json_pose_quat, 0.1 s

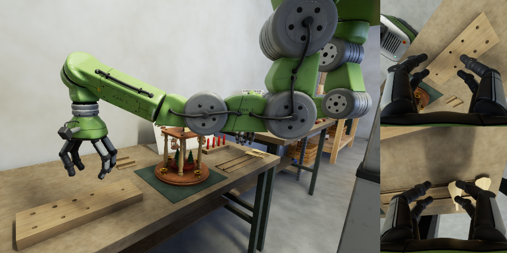R 469 -325 840, 1 6 -100, -15 -99 -6, 46, tips 18 -31 146, 18 31 147, -18 31 146, -18 -31 146. L 431 504 921, 0 -1 -100, 74 67 0, 63, tips 19 39 146, 18 -39 147, -18 -39 147, -18 38 146. Base. Camera -91 635 1160, 71 -67 -22, -68 -74 5
{"right": {"position": [0.469, -0.325, 0.840], "rotation": [0.030, -0.997, 0.075, -0.001], "gripper": 0.046, "thumb": [0.018, -0.031, 0.146], "index": [0.018, 0.031, 0.147], "middle": [-0.018, 0.031, 0.146], "ring": [-0.018, -0.031, 0.146]}, "left": {"position": [0.431, 0.504, 0.921], "rotation": [0.000, 0.403, 0.915, -0.003], "gripper": 0.063, "thumb": [0.019, 0.039, 0.146], "index": [0.018, -0.039, 0.147], "middle": [-0.018, -0.039, 0.147], "ring": [-0.018, 0.038, 0.146]}, "base": [0.000, 0.000, 0.000]}

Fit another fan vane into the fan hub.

{"right": {"position": [0.451, -0.347, 0.819], "rotation": [0.006, -1.000, 0.019, 0.001], "gripper": 0.047}, "left": {"gripper": 0.062, "ring": [-0.018, 0.039, 0.146]}}
